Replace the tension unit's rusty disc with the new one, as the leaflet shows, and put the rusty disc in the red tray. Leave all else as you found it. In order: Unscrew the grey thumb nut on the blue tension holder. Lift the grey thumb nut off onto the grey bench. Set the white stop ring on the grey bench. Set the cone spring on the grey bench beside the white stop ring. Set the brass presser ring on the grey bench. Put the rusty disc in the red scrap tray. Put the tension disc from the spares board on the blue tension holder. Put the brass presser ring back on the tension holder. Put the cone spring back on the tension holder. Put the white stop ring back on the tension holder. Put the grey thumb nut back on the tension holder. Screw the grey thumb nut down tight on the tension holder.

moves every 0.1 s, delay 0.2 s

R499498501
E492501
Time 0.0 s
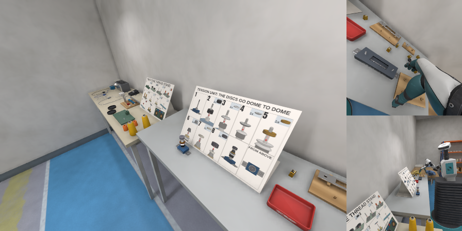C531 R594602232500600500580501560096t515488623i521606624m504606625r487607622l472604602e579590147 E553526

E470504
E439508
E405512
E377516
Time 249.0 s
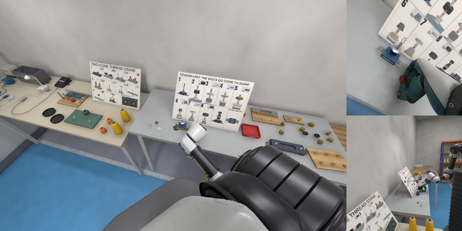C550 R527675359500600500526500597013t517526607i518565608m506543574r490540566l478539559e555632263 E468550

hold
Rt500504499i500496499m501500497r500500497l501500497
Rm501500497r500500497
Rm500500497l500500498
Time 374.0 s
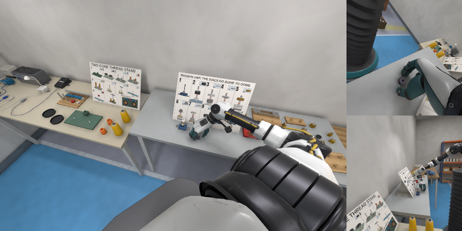C550 R534670352500600500403500478042t515518624i524575625m506576625r490540566l479539560e593596295 E468550

Rt500504500i500494500m500495500
Rt500504500i500494500m500495500
Rt500504500i500494500m500495500
Rt500504500i500494500m500495500
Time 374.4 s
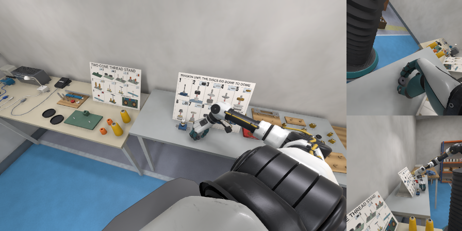C550 R534670352500600500403500478030t515524624i524568626m506570625r490540566l479539560e593596295 E468550

Rt500505500i500494500m500495500
Rt499500500i500496500m500498500
Rt500507498i499497499m500498499r500500499
Rt501514496i499495498m500495498r500500497l500500497
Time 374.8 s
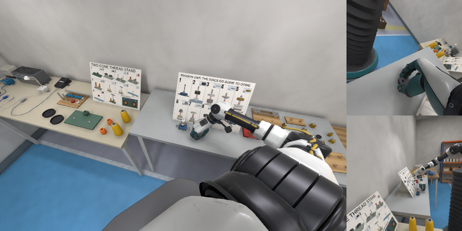C550 R534670352500600500403500478020t515528625i524562626m506564626r490540566l479539560e593596295 E468550

Rt502519494i498493497m499493497
Rr500500497l501500497
Rt502517495i498490497m499491496r500500497l501501498
Rr500500497l501501498
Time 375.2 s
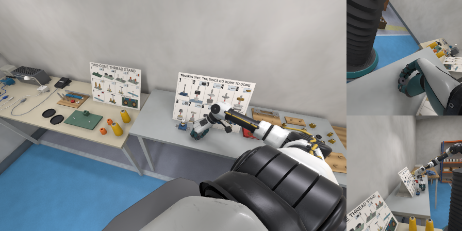C550 R534670352500600500403500478018t515530624i524561626m506564625r490540564l479539557e593596295 E468550

Rr500500497l500500498
Rt501517495r500500497l500500498
hold
Rr500501497l500501498
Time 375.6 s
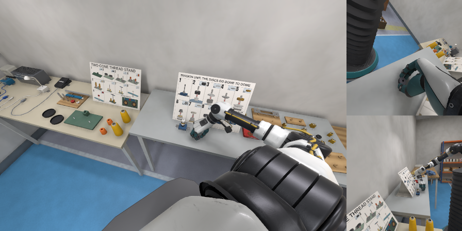C550 R534670352500600500403500478017t516530624i524561626m505563625r490540561l479540555e593596295 E468550

hold
hold
R499497500t500517495r499501499l500501499
R499495499
R499493499
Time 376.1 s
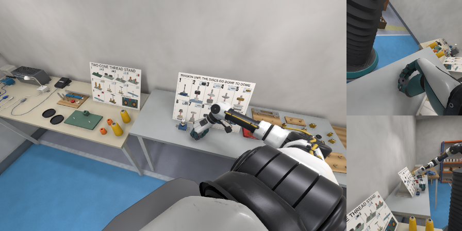C550 R534670352500600500403500478017t516530624i524561626m505563625r491541557l479541552e593596295 E468550

R499492499t501517495r500502499
R499492500
R499493500
hold
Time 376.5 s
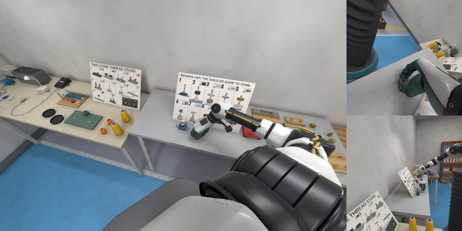C550 R534668352500600500403500478017t515530624i524561626m505563625r490542556l478542551e594593295 E468550

hold
hold
R498494500
R497489501
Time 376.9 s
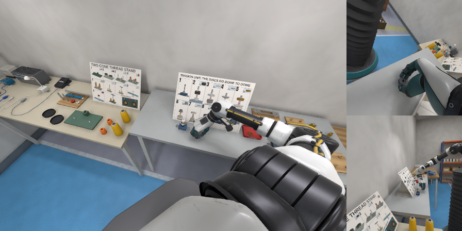C550 R534666352500600500403500478017t515530624i524561626m505563625r490543556l478542551e595591296 E468550

R496484502
R494483503
R492482504
R491480505
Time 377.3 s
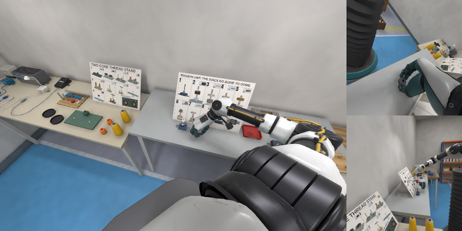C550 R533662353500600500403500478017t515530624i524561626m505563625r490543556l478542551e596588298 E468550

R490479506
R489478508
R486477510
R484477513
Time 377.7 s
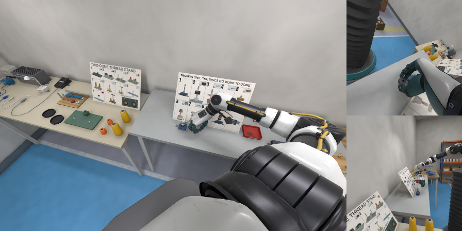C550 R530655355500600500403500478017t515530624i524561626m505563625r490543556l478542551e596584300 E468550

R482480515
R481483517
R478487519
R476491520
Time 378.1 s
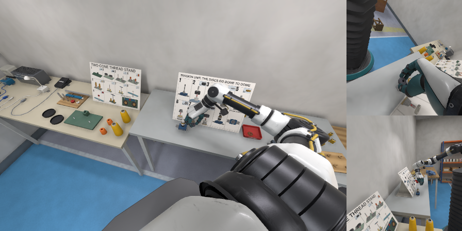C550 R524647361500600500403500478017t515530624i524561626m505563625r490543556l478542551e592590303 E468550

R475495520
R476496517
R483498511
R491500505
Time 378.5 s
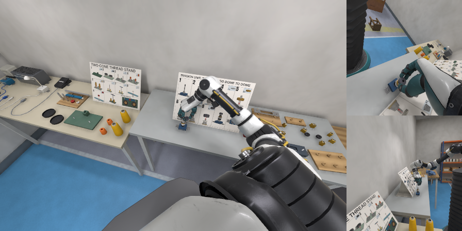C550 R516644369500600500403500478017t515530624i524561626m505563625r490543556l478542551e577604307 E468550

R497502501
R499503500501500500500
R500503499
R499504499
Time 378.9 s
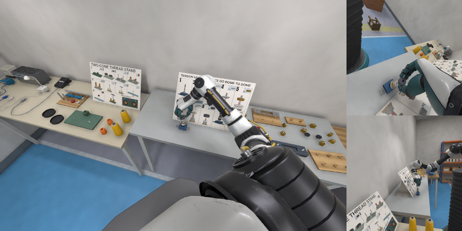C550 R512645372500600500403500478017t515530624i524561626m505563625r490543556l478542551e568609309 E468550

R499503499
R499502499
R500501499
R500501499
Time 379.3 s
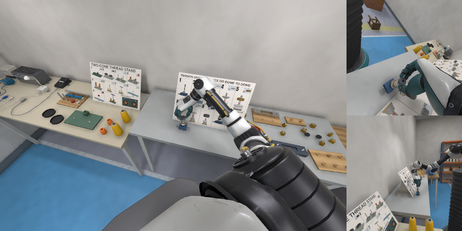C550 R512646372500600500403500478017t515530624i524561626m505563625r490543556l478542551e568610309 E468550

hold
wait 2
R499499498
hold
R500500498i498490496m501492497
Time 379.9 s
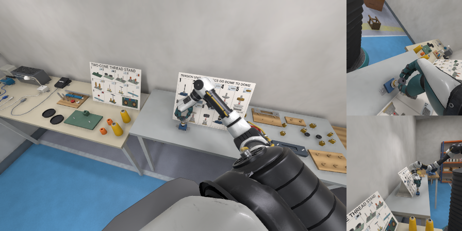C550 R512647372500600500403500478017t515530624i524561626m505563625r490543556l478542551e567610309 E468550

hold
R500500499
hold
R499500499
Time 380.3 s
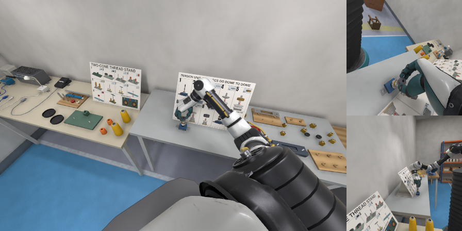C550 R513648371500600500403500478017t515530624i523560625m506563625r490543556l478542551e568610308 E468550

hold
R499500499
hold
R500500499
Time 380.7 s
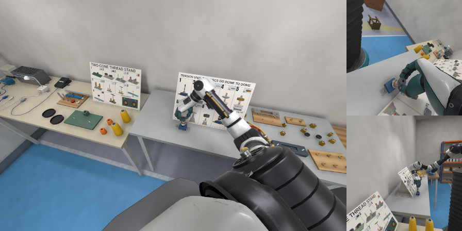C550 R513648371500600500403500478017t515529624i523560625m507563625r490543556l478542551e568611308 E468550

R500500499
R500500499
R499500499
hold
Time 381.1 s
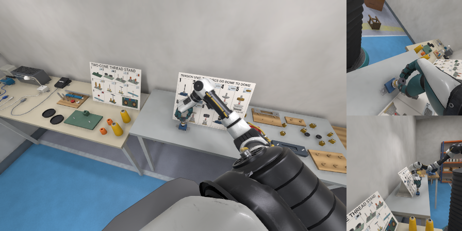C550 R513649371500600500403500478017t514529624i523560625m507563625r490543556l478542551e567611308 E468550

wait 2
Rt503520494i499489496m499491497
R499499499t503521493i498488496
R499500499m499490496
R499501499
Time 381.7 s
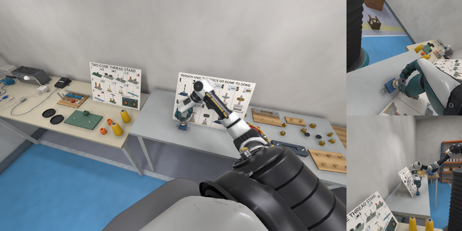C550 R513649371500600500403500478017t515530624i524560625m506563625r490543556l478542551e567611308 E468550

Rt503522493
R500501500m500491497
hold
hold
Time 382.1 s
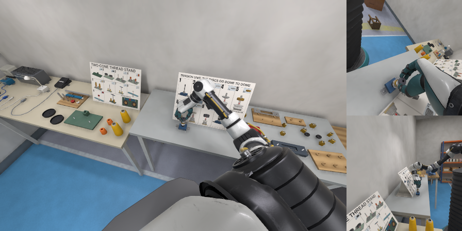C550 R513649372500600500403500478017t515530624i523560625m506563625r490543556l478542551e567611308 E468550

R499501499500504499500
R499501499500508500500
R499501499500513500500
R499501499500516500500
R499501499500518500500
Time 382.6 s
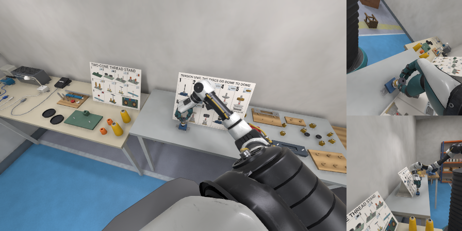C550 R513649372500600500401500484017t515530624i523560625m506563625r490543556l478542551e568611307 E468550

R499501499500518500500
R499501499500519500500
R499501499500519500500
R499501499500518500500
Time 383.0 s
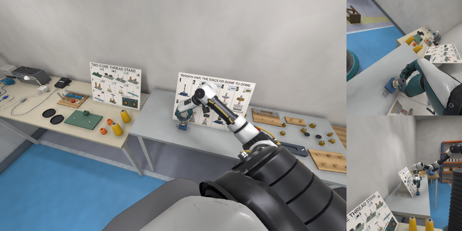C550 R512649371500600500400500508017t515530624i523560625m506563625r490543556l478542551e574610304 E468550

R499501499500518500500
R499501499500519499500
R498501499500519499500
R498501499500519500500
